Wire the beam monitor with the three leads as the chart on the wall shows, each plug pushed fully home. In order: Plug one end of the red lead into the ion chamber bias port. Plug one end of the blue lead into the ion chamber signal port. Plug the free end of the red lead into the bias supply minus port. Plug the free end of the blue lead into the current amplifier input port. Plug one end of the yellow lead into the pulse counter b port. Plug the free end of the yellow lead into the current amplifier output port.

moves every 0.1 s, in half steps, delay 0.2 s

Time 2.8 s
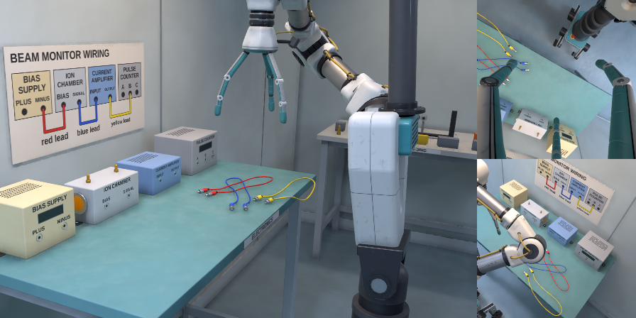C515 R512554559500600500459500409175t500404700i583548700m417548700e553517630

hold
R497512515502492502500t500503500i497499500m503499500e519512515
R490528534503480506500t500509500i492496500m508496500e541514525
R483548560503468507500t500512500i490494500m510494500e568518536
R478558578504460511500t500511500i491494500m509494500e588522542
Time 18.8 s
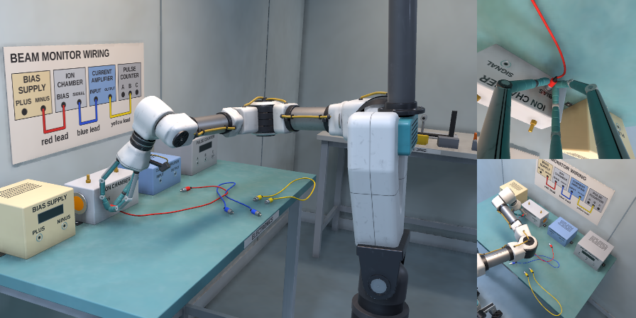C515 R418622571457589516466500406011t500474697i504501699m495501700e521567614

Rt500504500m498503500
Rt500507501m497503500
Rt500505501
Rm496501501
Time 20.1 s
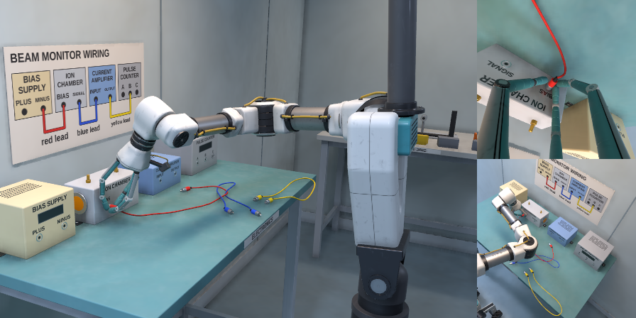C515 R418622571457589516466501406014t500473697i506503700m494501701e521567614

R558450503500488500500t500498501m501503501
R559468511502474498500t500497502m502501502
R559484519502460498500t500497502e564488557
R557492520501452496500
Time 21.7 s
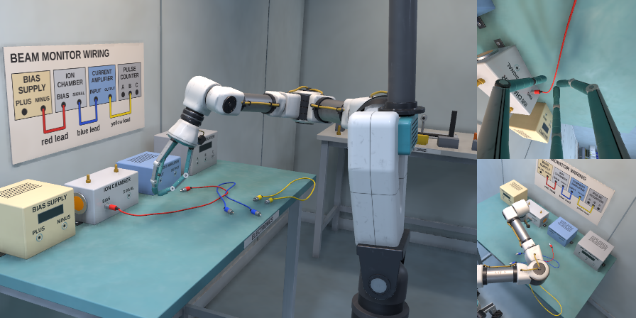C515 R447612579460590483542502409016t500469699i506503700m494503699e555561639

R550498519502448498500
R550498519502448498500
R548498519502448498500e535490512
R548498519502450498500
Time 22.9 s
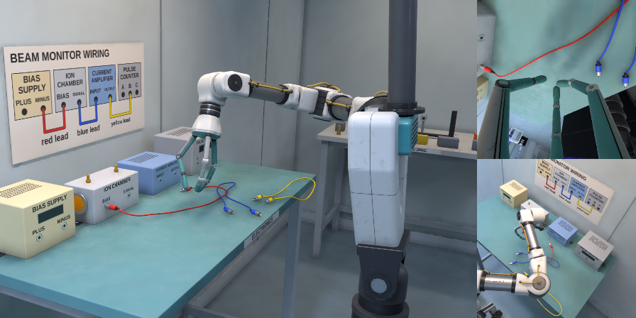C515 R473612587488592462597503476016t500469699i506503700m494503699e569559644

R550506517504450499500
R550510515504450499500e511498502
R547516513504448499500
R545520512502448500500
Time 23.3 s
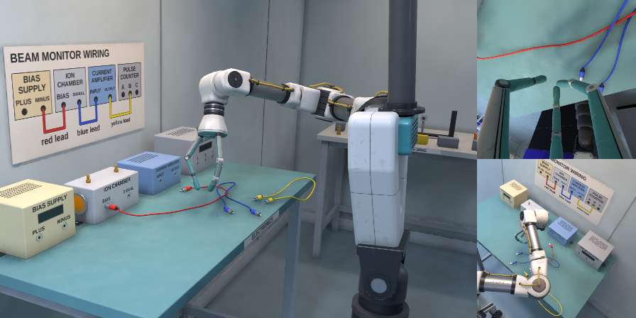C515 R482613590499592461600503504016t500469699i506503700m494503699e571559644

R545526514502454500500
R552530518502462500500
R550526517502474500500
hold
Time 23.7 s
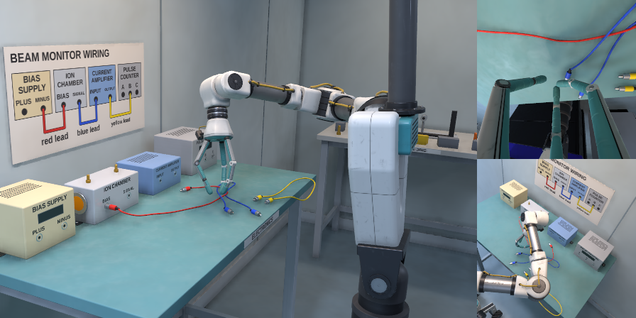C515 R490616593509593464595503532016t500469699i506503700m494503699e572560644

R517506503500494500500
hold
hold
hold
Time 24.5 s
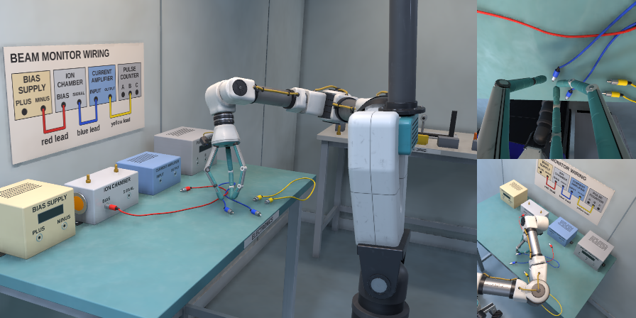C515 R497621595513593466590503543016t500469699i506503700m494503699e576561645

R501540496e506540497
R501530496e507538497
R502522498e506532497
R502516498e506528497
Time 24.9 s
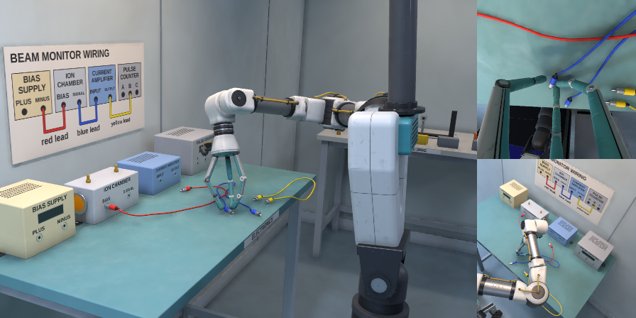C515 R497629595514593465590503543016t500469699i506503700m494503699e577566644

Ri500501500
R501508496i503502501
Rt500499501i506503503
Rt500498501i508504504
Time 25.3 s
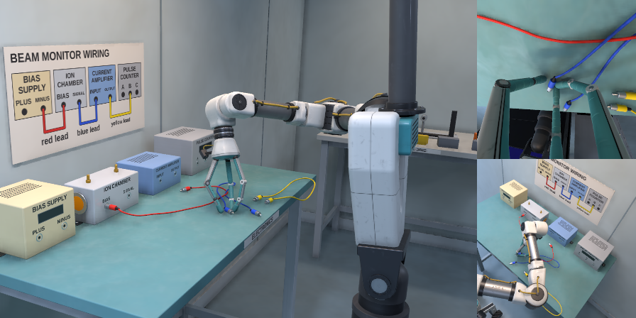C515 R497630596513593466590503543015t500469699i503502698m493504700e577570644

Rt500497501i510505505
Rt500496501i512505506
Rt500505500i499499501m505498499
hold
R501508494
Rt500506500m505498499
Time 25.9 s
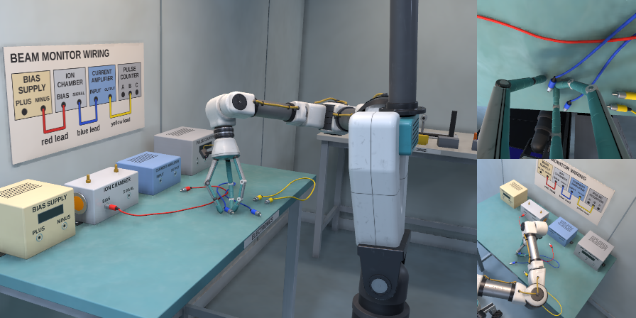C515 R497630596513593466590503543015t500470700i503502699m493503700e577571644

hold
Rt500505500
Rt500506500
hold
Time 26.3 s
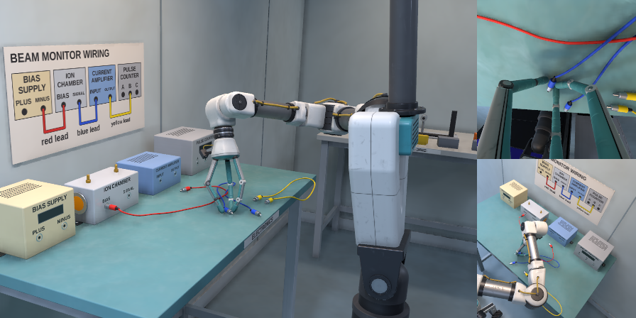C515 R497630595512593465590504543011t500474700i502502699m493503701e577571644

Rt500506500
Rt500502500i501500501
R506508497502500498500t500512496i488492494m517491492
Rt500523492i475485486m530484484
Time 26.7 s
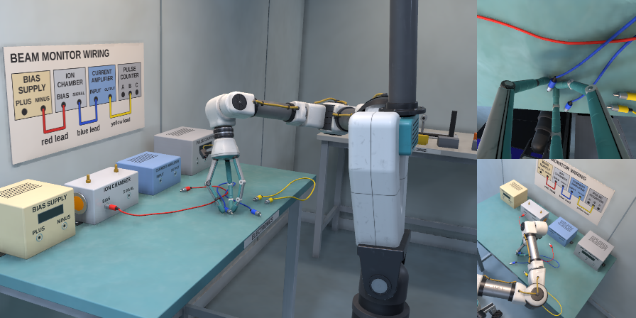C515 R496630595512593465590504543010t500477700i503502699m493503701e577571644

R504506497t500531488i465480478m539478476
R504500497
R504492497
R504486497
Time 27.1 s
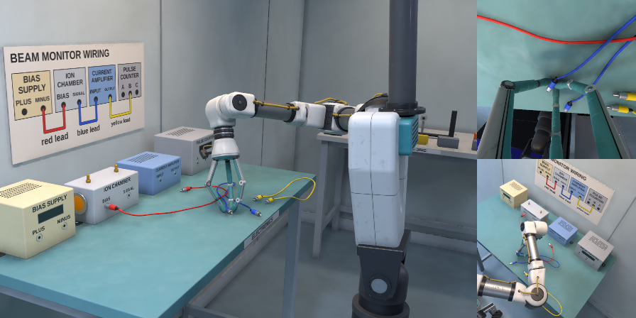C515 R497631595513593466590504543005t500481698i501501698m494502700e577571644

R503480495t500527490
R501470496t500520493i475484486m531484483
R502460498t500519494i477486488m529485485
R500452498
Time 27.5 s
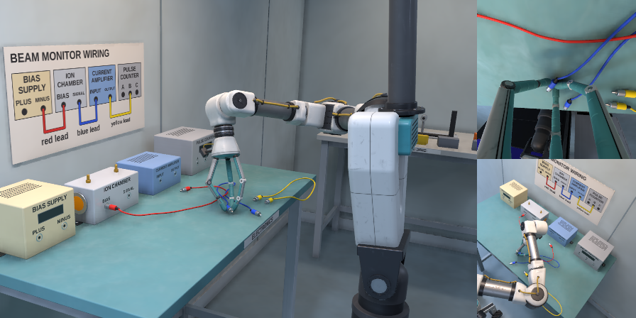C515 R497629595513593466590503543005t500481698i501502698m494502700e577570644

R501448496t500519494
R501460496
hold
hold
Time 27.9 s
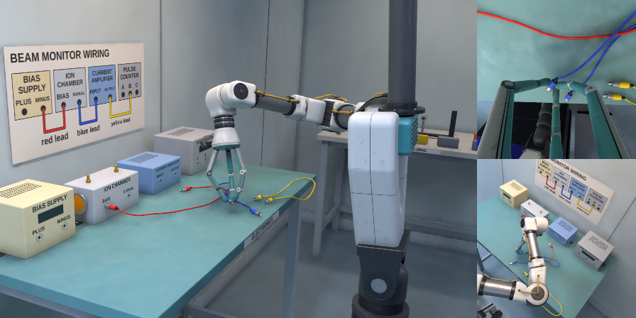C515 R497622595513593466590503543005t500481698i501502698m494502700e576568644

hold
hold
R493494495500510500500
R487488494500520500500
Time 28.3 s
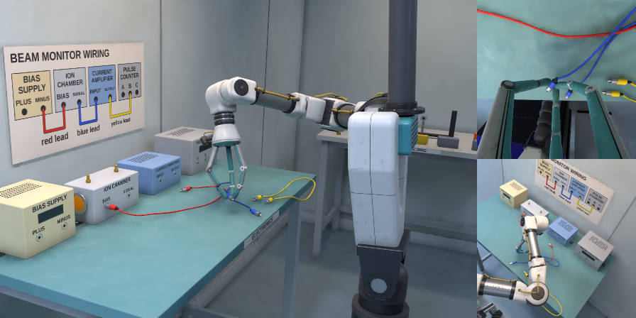C515 R497620595513593466590503543005t500481698i501502698m494502700e576567644

R480482492498532500500
R478478490498542500500
R476476490498546498500
R472476491498548498500
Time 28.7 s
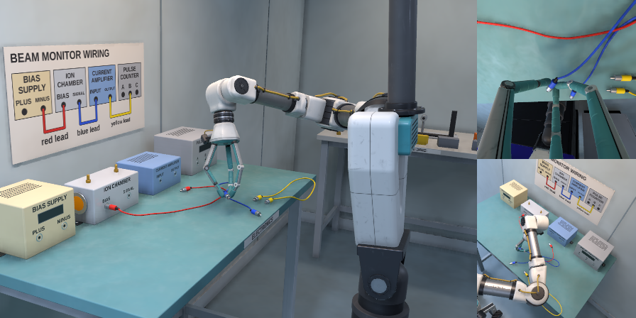C515 R495619595509593464595503532005t500481698i501502698m494502700e576567644

R470478492498550498500
R468480490498550500500e511490502
R468482490498550500500
R467486488498548500500
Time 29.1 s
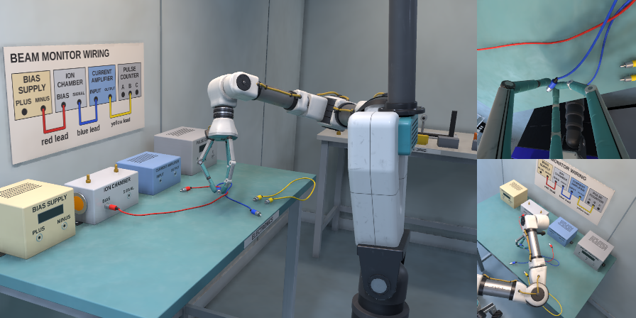C515 R489615594500592462600502505005t500481698i501502698m494502700e577566645

R465492486498548500500
R464498484498550500500
R464502484498550500500
R464504484498550502500
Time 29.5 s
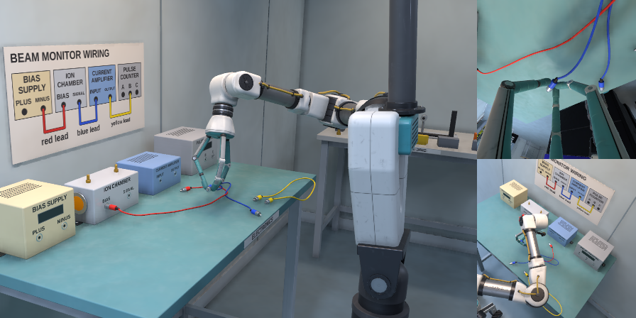C515 R483614593490592462598502478005t500481698i501502698m494502700e578565645

R465506486498548502500
R465504486498548502500
R465504486498550502500
R464502484498550502500e491506498
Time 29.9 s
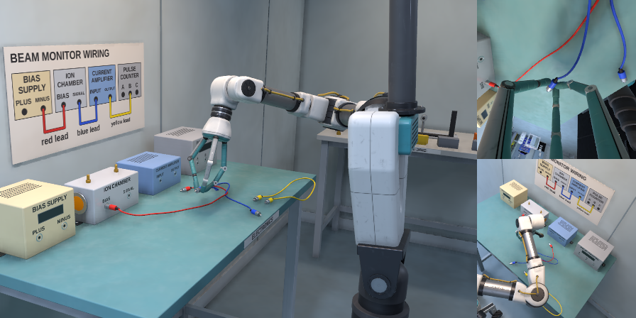C515 R476615591479592466588502452005t500481698i501502698m494502700e577566645

R462502485498550502500e489506498
R462502485498548502500e483504497
R462504485498548502500
R462504485498550502500
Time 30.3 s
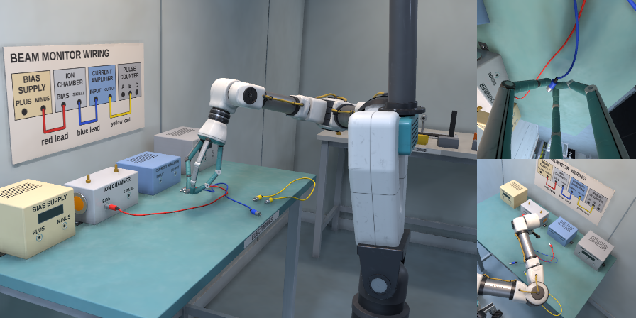C515 R469615590470591472571502430005t500481698i501502698m494502700e576567644

R462504483498550502500
R464504482498550502500
R464504482498548502500
R462504483498548502500
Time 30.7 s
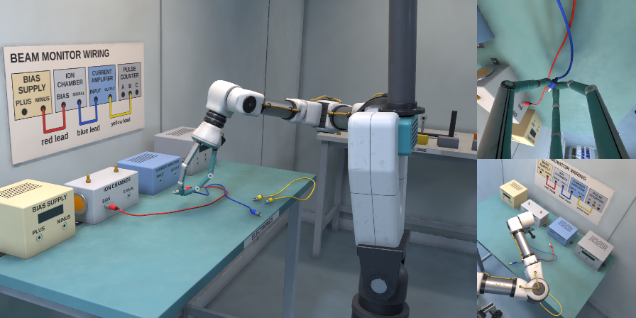C515 R463616589462591481549502413005t500481698i501502698m494502700e572569643

R462504483498550502500
R462504481500550502500
R462504483500550502500
R462504483500550502500
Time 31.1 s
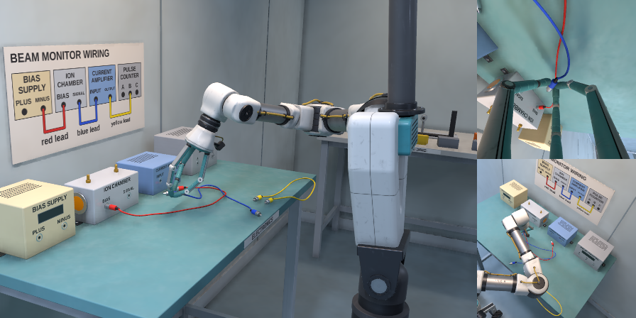C515 R457617588458590489527501404005t500481698i501502698m494502700e565572641

R460504485500550502500
R461506487501550504500
R460506491501548504500
R460508495501548504500e445508470
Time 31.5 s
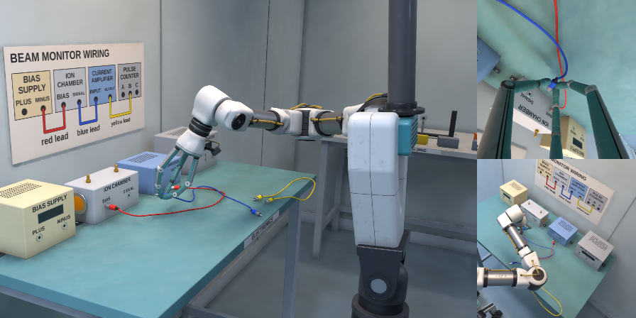C515 R450618586456590503496501400005t500481698i501502698m494502700e555574637

R458510502500542502500
R455512509500536502500
R450514516500524502500
R449512522
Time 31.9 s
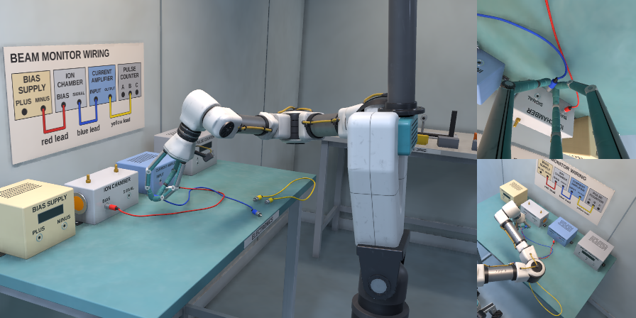C515 R444620587457589514470501404005t500481698i501502698m494502700e546576632

R453510521
R463504517
R476500511
R489498504
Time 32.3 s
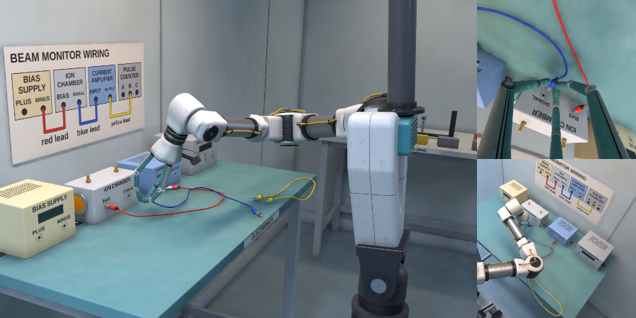C515 R436623591458589517463501407005t500481698i501502698m494502700e540577628

hold
hold
hold
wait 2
R496498499t500522492i472483484m533482481
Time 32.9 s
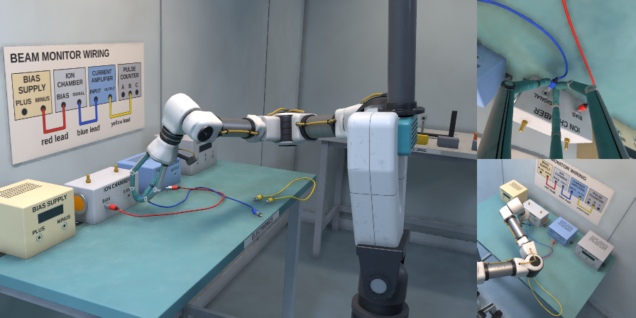C515 R434623592458589517463501407005t500481698i501502698m494502700e539577627

R488500502502500502500t500525491i469481481m536480479
R486500503t500526491i468481481m537480478
R486500503
R488496500
R488492502
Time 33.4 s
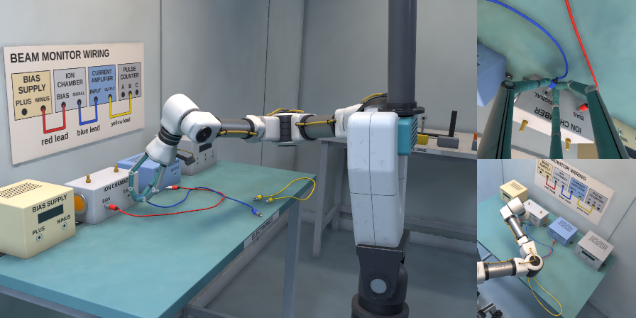C515 R432623592457589518463501407005t500481698i501502698m494502700e538577627

R488492502
R489492504
R487494505t500528490i466479479m539479476
R483494505t500532487i462477474m543476471
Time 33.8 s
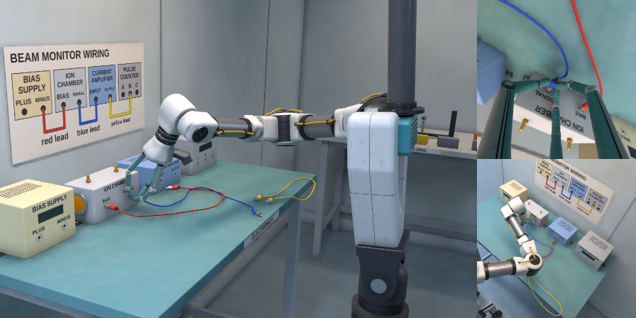C515 R430623593457589518463501407005t500481698i501502698m494502700e537577626

R481496506t500535485i458475470m547474467
R481496508t500537484i456474468m549473465
R485496505
R491494504
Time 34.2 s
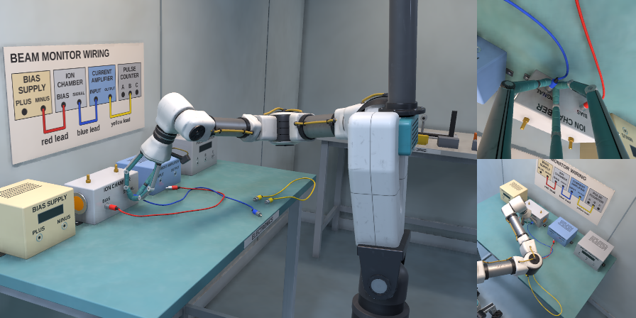C515 R429622594458589518463501407004t500482697i501502698m495502700e536576626

R494494501m548473465
R500496498
hold
R500496498
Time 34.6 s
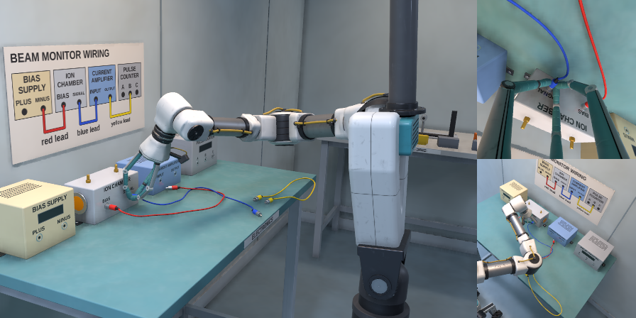C515 R428622594458589518463501407004t500482697i502502698m496502700e536576625

hold
Rm549472464
Rt500536485
hold
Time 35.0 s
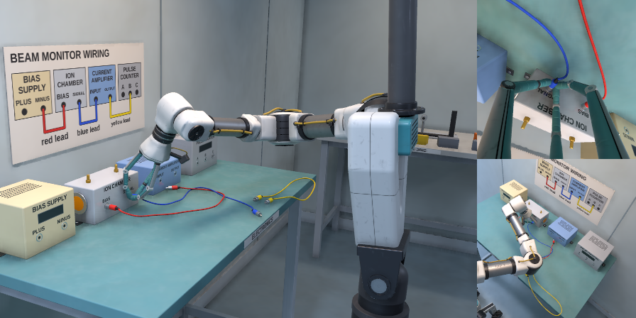C515 R428622594457589518463501407004t500482697i501502698m495502700e536576626

Rt500486500i504502501m498503499
Ri504502502m497505499
Rt500486499m497506498
Rt500492500m496506499
Rt500502500m493504502
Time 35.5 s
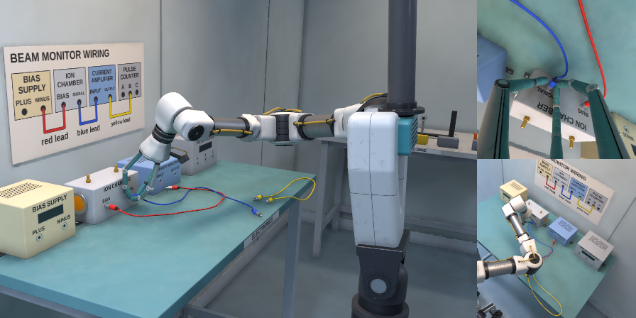C515 R428622594457588518463501407012t500473697i505502699m496502699e536576626

Rt500505501m492502505
Rt500506500i499499499m494496504
Rt500503500m495493503
Rm495491503
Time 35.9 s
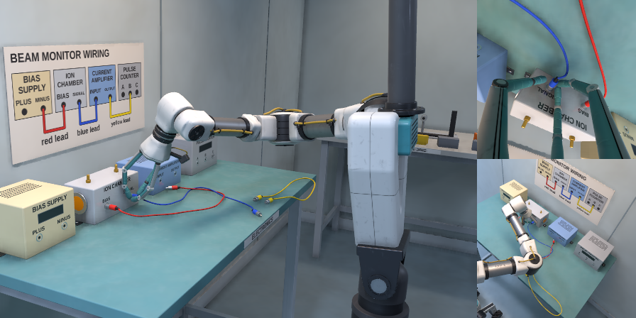C515 R428622594457588518463501407017t500471697i506504700m495506699e536576626

Rm495491502
Rm495494500
Rm496497497
Rm494501497
Rm493505497
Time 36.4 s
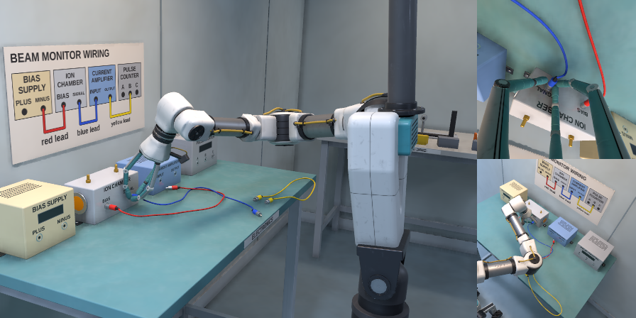C515 R428622594457588518464501407014t500473697i506503699m494500702e536576626

Rm493507498
R504486497m493509501
R509468494m492509505
R518448497m497503504
